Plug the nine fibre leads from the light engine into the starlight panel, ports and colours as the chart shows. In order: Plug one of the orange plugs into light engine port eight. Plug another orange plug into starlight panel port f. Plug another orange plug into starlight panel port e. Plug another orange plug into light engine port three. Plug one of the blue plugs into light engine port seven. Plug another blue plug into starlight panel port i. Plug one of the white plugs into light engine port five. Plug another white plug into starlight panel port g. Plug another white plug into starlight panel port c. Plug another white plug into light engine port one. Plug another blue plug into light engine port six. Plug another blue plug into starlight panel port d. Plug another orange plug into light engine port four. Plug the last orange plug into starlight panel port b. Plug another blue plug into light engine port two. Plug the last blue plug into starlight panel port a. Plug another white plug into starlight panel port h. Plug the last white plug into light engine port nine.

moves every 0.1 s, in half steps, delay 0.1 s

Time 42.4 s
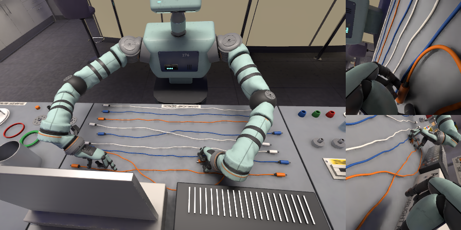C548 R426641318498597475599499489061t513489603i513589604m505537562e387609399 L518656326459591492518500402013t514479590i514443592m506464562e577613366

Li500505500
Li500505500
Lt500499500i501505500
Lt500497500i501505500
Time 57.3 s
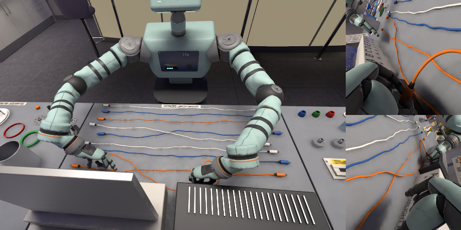C548 R426641318498597475599500489061t513489603i513589604m505537562e387609399 L514646301496596473599500484003t516473591i516453592m506462553e580607366

hold
L502498500
L502498498
L502498498
L502498496
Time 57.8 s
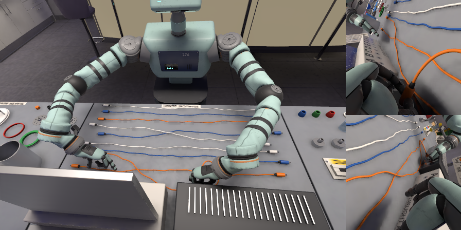C548 R426641318498597475599499489061t513489603i513589604m505537562e387609399 L514646301496596473599500484003t516473591i516453592m506462553e580608366

hold
L502498496
L501498494
hold
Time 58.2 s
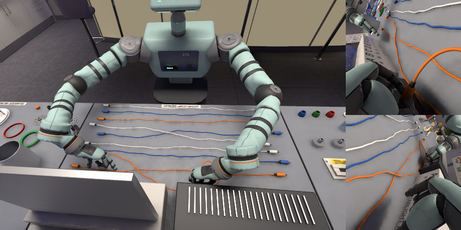C548 R426641318498597475599499489061t513489603i513589604m505537562e387609399 L514646301496596473599500484003t517473590i516453592m506462553e579608366

L503496494
hold
L501498494
L501498494
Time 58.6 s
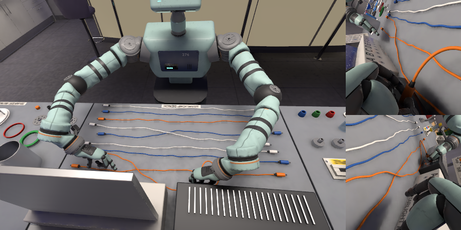C548 R426641318498597475599499489061t513489603i513589604m505537562e387609399 L514646300496596472599500484003t517473590i516453592m506463553e579608366

L503498492500498500500
hold
L502498500500500500500
hold
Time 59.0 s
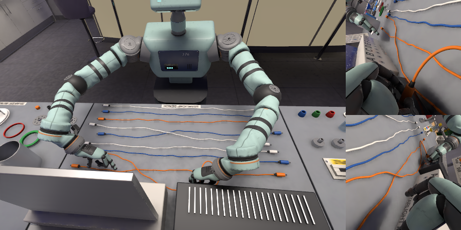C548 R426641318498597475599499489061t513489603i513589604m505537562e387609399 L514646300495596471599500484003t517473591i516453592m505463553e579608366

hold
hold
hold
hold
L502498500502498500500t499491496i501508496
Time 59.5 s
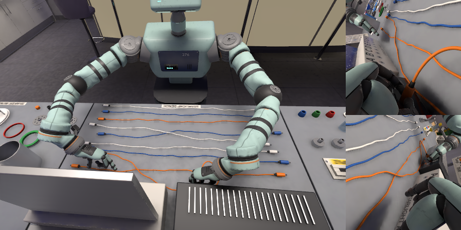C548 R426641318498597475599499489061t513489603i513589604m505537562e387609399 L514646300495596472599500484003t517473591i516453592m505463553e579608366

L502498502t500497499i500503499
L502498504498498500500t500501500i500499500
L503498506494496501500t500502500
L505498508488494501500t500502500i500498500
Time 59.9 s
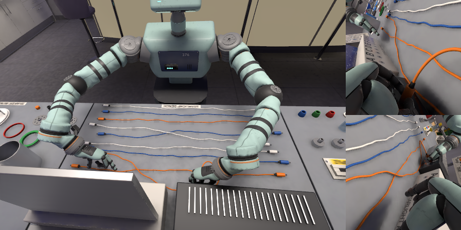C548 R426641318498597475599499489061t513489603i513589604m505537562e387609399 L514646300496595471599500485005t517474591i516452592m506462553e581608366

L505498510484494504500t500502500i500498500
L503498510482494504500t500504500i500496500
L503498510484494502500t500503500i500497499
Lt500500499i500496499m500500502
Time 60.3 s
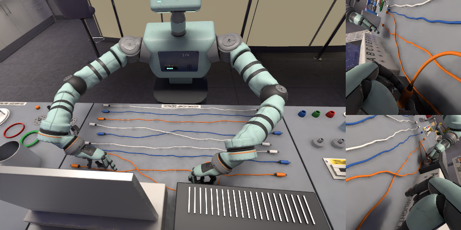C548 R426641318498597475599499489061t513489603i513589604m505537562e387609399 L514646301496591459599500490010t516478591i516448592m506462553e588610369

L500498504498500502500t499498500i499497500m500501505
Li499498500m500500505
Lt498499500m500500505
Lt499497500i500503500m500500505
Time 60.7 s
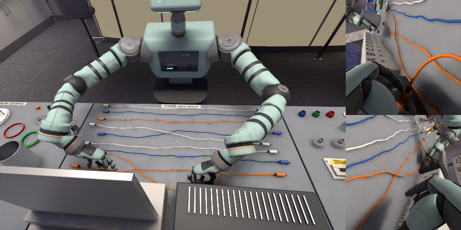C548 R426641318498597475599499489061t513489603i513589604m505537562e387609399 L514646302495590457600501490010t516477591i515445592m506463558e588610369

Lt499495500i500505500
hold
Lt500499500i501505500
L500496502t500503500i501505500
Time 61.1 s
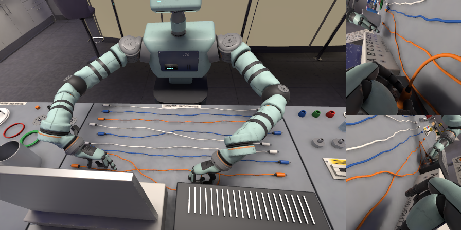C548 R426641318498597475599500489061t513489603i513589604m505537562e387609399 L514646302495590457600501490005t515473591i515449592m506463562e588610369

Lt500499498i500503498
Lt501492495i501507495m500500498
Lt501485492i502511492m500500497
Lt502485493
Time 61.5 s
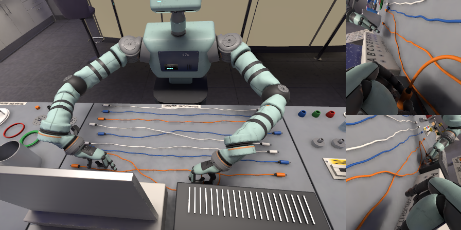C548 R426641318498597475599499489061t513489603i513589604m505537562e387609399 L514646302495590457600501490004t515474590i515452591m506463561e588610369

Lt502485494i502513493m500500497
Lm500500497
hold
Lt502486493i501513492m500500497
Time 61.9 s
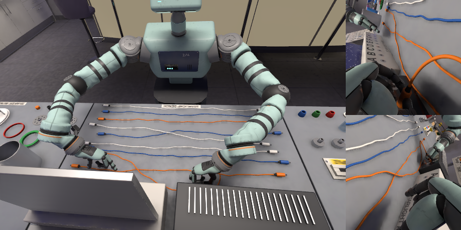C548 R426641318498597475599500489061t513489603i513589604m505537562e387609399 L514646302495590457600501491002t515472590i517452591m506463557e588610369

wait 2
L500496502m500500498
L502496500
hold
L500496498m500499499
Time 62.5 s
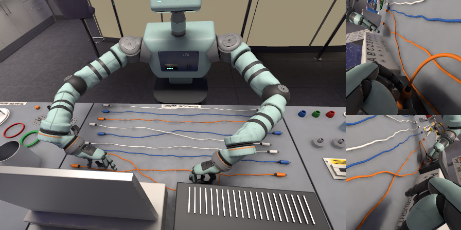C548 R426641318498597475599499489061t513489603i513589604m505537562e387609399 L514646301495590457600501490002t515472590i516452592m506463554e588610369

hold
L502496498
hold
L502496496
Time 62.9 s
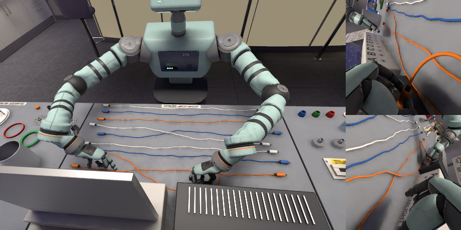C548 R426641318498597475599499489061t513489603i513589604m505537562e387609399 L514646301495590457600501490003t516472590i516452592m506462553e588610369

hold
L500498496
L500498496
L501498494
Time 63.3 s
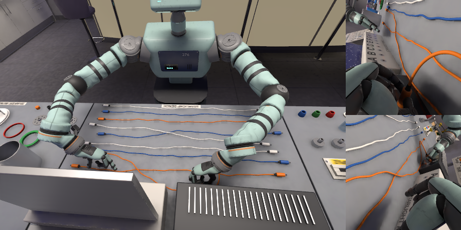C548 R426641318498597475599500489061t513489603i513589604m505537562e387609399 L514646301495590457600501490003t516472590i516452591m506462553e587610369

hold
hold
L501496494
hold
L501496494
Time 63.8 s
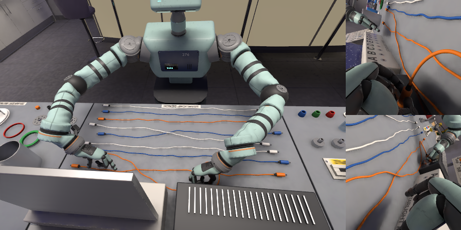C548 R426641318498597475599499489061t513489603i513589604m505537562e387609399 L514646300495590457600501490003t517472590i517452591m506462553e587610369

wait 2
L502496496i502514491
L500496500
L500496502
L502496504
L502496504
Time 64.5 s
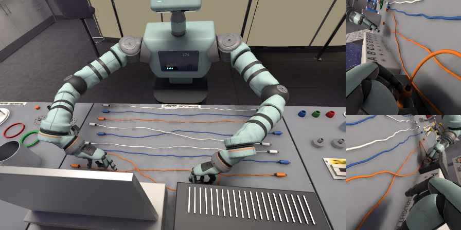C548 R426641318498597475599500489061t513489603i513589604m505537562e387609399 L514646301495590457600501490003t516472590i515452592m506462553e587610369

L500496504
hold
L500496504
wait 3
L503496506
L503494508
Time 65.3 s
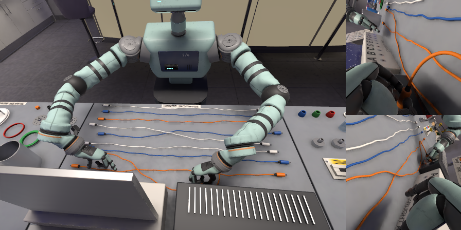C548 R426641318498597475599500489061t513489603i513589604m505537562e387609399 L514646301495590457600501490002t515472590i515452592m506462553e588610369

Lt501487494i503514490
hold
hold
hold
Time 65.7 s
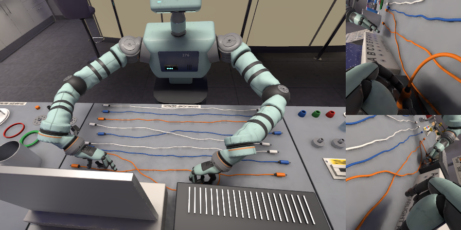C548 R426641318498597475599500489061t513489603i513589604m505537562e387609399 L514646301495590457600501490003t515472590i516452592m506462553e588610369

hold
L500496504
hold
hold
hold
L500496504
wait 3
R499494508500506500500t500504501i500497501 L501496506t502491496i502511493
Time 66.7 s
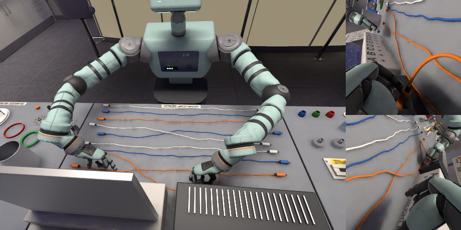C548 R426641318498597475599500489061t513489603i513589604m505537562e387609399 L514646301495590457600501490003t515472590i516452592m506462553e588610369

R497490514498514502500t500509501i500492501 Lt500497499i500503498
R498488516498518502500t500512497i500489497 Lt500501500i500499500
R496488517498520502500t500511494i500488492 L501494506t500501500
R492490519498522502500i500488487 Lt500502500i500498500
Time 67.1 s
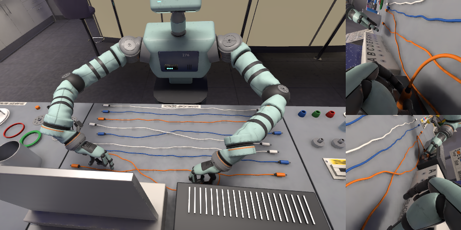C548 R425640320493596474597501476043t512501602i513576602m505537562e383608404 L514646302495590457600501490005t514474591i515450592m506462553e588610369

R490494519498524502500t500503493i500490489 L502494504t500502500i500498500
R488496517498526502500t497497492i501490494 Lt500506500i500492499m500501502
R486496518498528502500i501491498 L502492502t500506500i499493500m500501505
R482498518496530502500t499499488i501495500 L502492502t500503500
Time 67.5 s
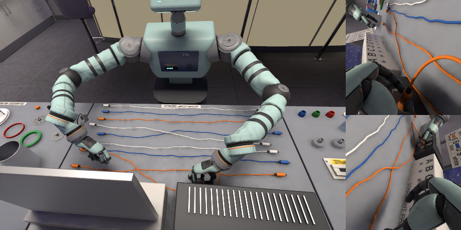C548 R422639324486596475590502457031t514507599i514564592m505537562e378605410 L514645302495590457600501490013t514479590i515444592m506463555e588610369

R480500516496532502500t499506492i500495500 L502492502i499498500m500500505
R476498517498534502500t500511495i500496500 L500492504m500500505
R474496519498534504500t501510497 L501490506
R472496519496536504500t501506499 L501490506
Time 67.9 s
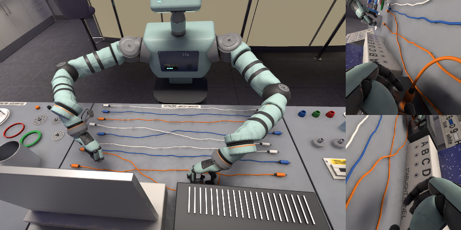C548 R416640328477595478576503435020t513515591i514558592m505537562e374602416 L514644302495590457600501491014t514479590i514442592m506463561e589609369

R470494517496536504500 L503490506
R470496517498536504500 L502490504
R472498517498536504500t500502500 L500490504m499500501
R472496517496536504500t500503500 L500490504
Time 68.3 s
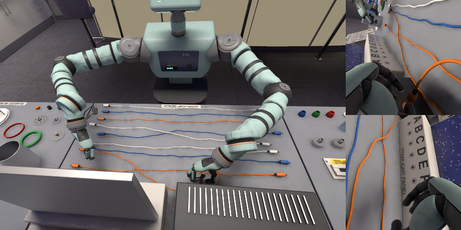C548 R409639331469594483555503416017t514518591i514558592m505537562e372598421 L514642303495590457600501490014t514479590i514442592m506463562e589608369

R472496519496536504500t500500499i501497499 L502490504
R472500521498534504500t500505498i501492497m501500498 L502490504
R474504521498532502500t500500499i500499499m501500500 L500490504
R476508519496532502500t500501501i499502501 L501490506
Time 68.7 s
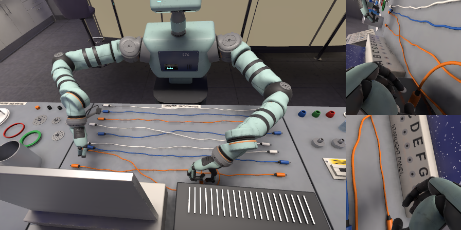C548 R402640335463592490531502405011t514522589i515553590m505537561e371596424 L514641303495590457600501490014t514479590i514442592m505463562e589607369

R476510519498530504500t500499501m500500501 L501490506
R476510519498528504500 L503490506
R478510518498526504500i500501500 L503492506
R480510518498524504500 L500492504
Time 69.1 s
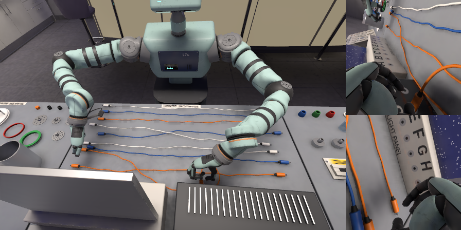C548 R396643339459591497509501400014t514521591i514557592m505537562e370596426 L514640304495590457600501490014t514479590i514442592m505463562e590607370

R482512518498522502500 L500492504
R483510516498520502500 L502492504
R485508514498518502500 L502492504
R493502509
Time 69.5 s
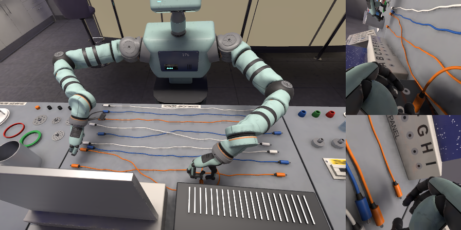C548 R392646342458591502493499400014t514521591i514558592m505537562e370596426 L514638304495590457600501490014t514479590i514442592m505463562e590606370

hold
hold
R502502502506500499500
R504508502510498499500
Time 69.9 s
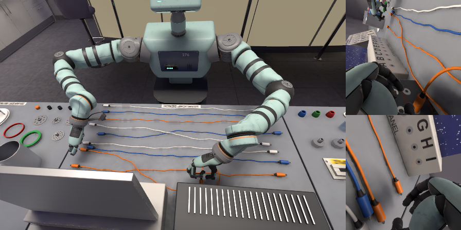C548 R391647343458591504492501400014t514521591i514558592m505537562e370597426 L514638304495590457600501490014t514479590i514442592m505463562e590606370

R504512502510496501500
R504514502510496501500
R504514502510498499500
R504512504506498499500
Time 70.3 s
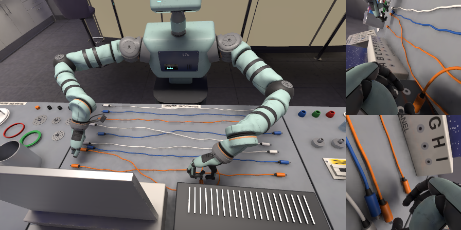C548 R392651343458590511495509401014t514521591i514558592m505537562e371599424 L514638304495590457600501490014t514479590i514442592m505463562e590606370

R502514504
R500514502
R499508494
R501502488
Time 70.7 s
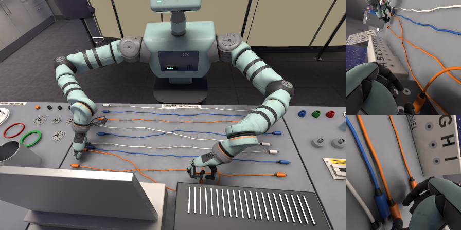C548 R392654342458590511495510401014t514521591i514558592m505537562e371601423 L514638304495590457600501490014t514479590i514442592m505463562e590606370

R503498486
R500496484
R500496484500500500500
R501498486
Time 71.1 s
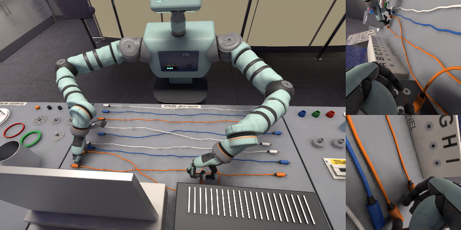C548 R392654338458590512495511401014t514521591i514558592m505537562e373602420 L514638304495590457600501490014t514479590i514442592m505463562e590606370

R501498490
R501498492
hold
R502496500
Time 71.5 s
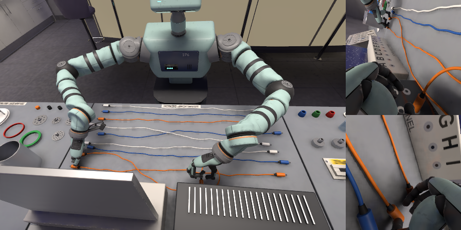C548 R392654336458590512495511401014t514521591i514558591m505537562e374603418 L514638304495590457600501490014t514479590i514442592m505463562e590606370

hold
hold
hold
hold
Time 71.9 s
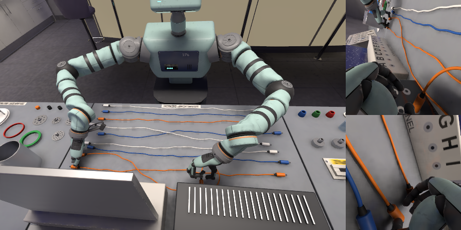C548 R392654336458590511495510401014t514521591i514558591m505537562e374603418 L514638304495590457600501490014t514479590i514442592m505463562e590606370

R502498502498496500500
R504498504496490500500
R505498506494486501500
R505498506492484499500
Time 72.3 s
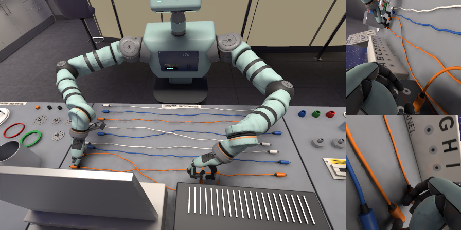C548 R393655336457590506502508400014t514521591i514558591m505537562e373603420 L514638304495590457600501490014t514479590i514442592m505463562e590606370

R505498508490484499500
R507498507492484499500
R505500506494486499500
R504500504494488499500
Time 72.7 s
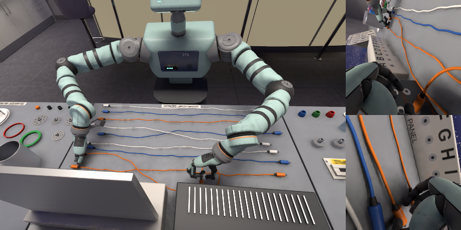C548 R393655337458591496514502401014t514521591i514558591m505537562e371602425 L514638304495590457600501490014t514479590i514442592m505463562e590606370

hold
R502496502498498500500
hold
hold
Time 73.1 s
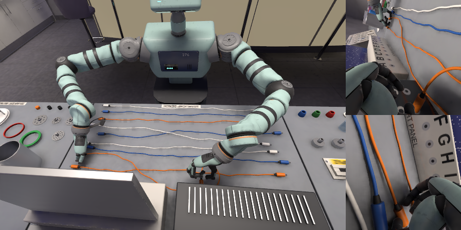C548 R394655337458591493517500401014t514521591i514558591m505537562e370602426 L514638304495590457600501490014t514479590i514442592m505463562e590606370

hold
Rt500503500i500497500
Rt501505500i501495500
hold
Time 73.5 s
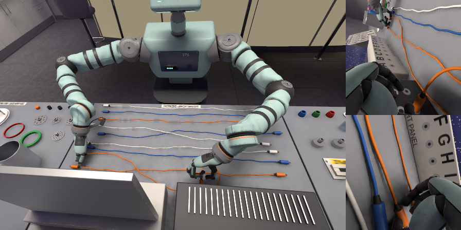C548 R394655337459591493517500401011t514523591i514555592m505537562e370602426 L514638304495590457600501490014t514479590i514442592m505463562e590606370

Ri501495500
Rt500502500i500495500
Ri500495500
Rt500502500i500495500
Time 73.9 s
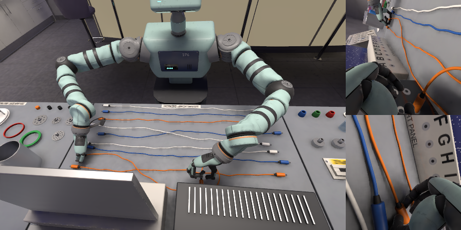C548 R394655337459591493517500401005t515526591i515550592m505537562e370602426 L514638304495590457600501490014t514479590i514442592m505463562e590606370

Rt500500499i500498499
R500498502t500505497i501495497m500500498
Rt501510495i502491494m500500497
R500498502t501510495i502491494
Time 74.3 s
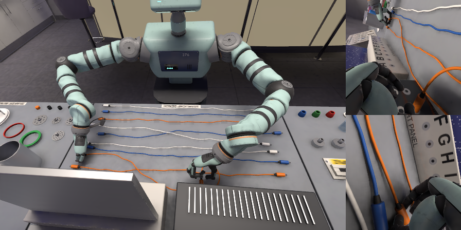C548 R394655337459591493517500401003t514527590i515548591m506537560e370602426 L514638304495590457600501490014t514479590i514442592m505463562e590606370

R502498502t501511495i502489494m500500497
R502500502
Rm500500497
Rt502510496
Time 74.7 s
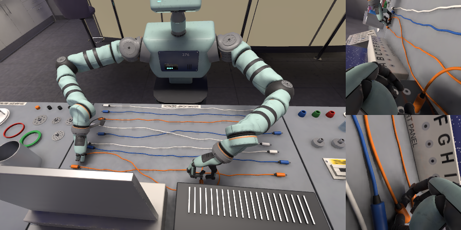C548 R394655337459591492517499401002t514528589i519548591m506537557e370602426 L514638304495590457600501490014t514479590i514442592m505463562e590606370

R500500502
Rt503510496m500500498
hold
R502498504
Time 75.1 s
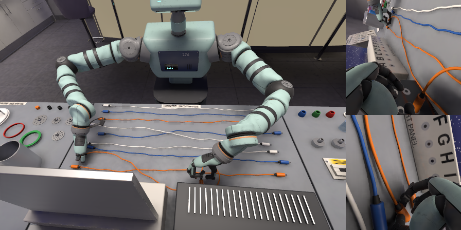C548 R394655337459591492517499401002t514527589i519547591m506537555e370602426 L514638304495590457600501490014t514479590i514442592m505463562e590606369

Rt503511496m500500498
hold
hold
R500494502
R500490502
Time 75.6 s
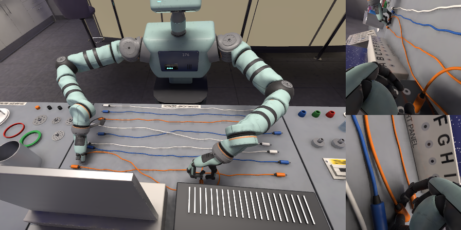C548 R394655337459591493517500401002t514528590i519548591m506537553e370602426 L514638304495590457600501490014t514479590i514442592m505463562e590606370

R500484502t504510495m500501499
R502482502
R502486502
hold
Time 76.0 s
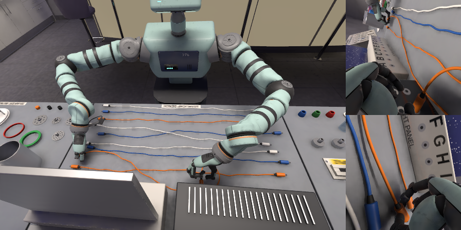C548 R394653337459591493517500401003t515528590i519548591m506538552e370600426 L514638304495590457600501490014t514479590i514442592m505463562e590606370

hold
hold
R506484499500496500500
R510472497500490500500
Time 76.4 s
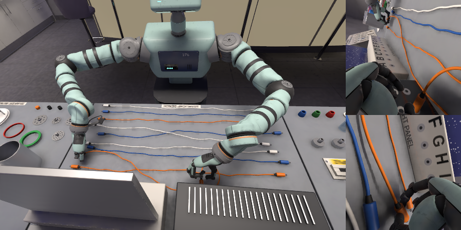C548 R394651337459591492518500402003t515528590i519548591m506538552e370600426 L514638304495590457600501490014t514479590i514442592m505463562e590606370

R510468495500488500500t504510495i499489493
R510472495500488500500
R511476493498486502500
R513480493498482502500i502491495
